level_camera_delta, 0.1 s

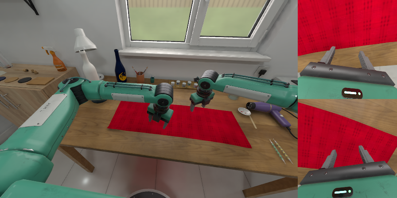R 292 458 442, 11 98 13, 95 -15 29, 68. L 45 463 335, -6 99 10, 88 10 -47, 72. Camera 1304, 0 66 75, 100 0 0

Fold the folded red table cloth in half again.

R462507531496516506505 L545508495496483496506
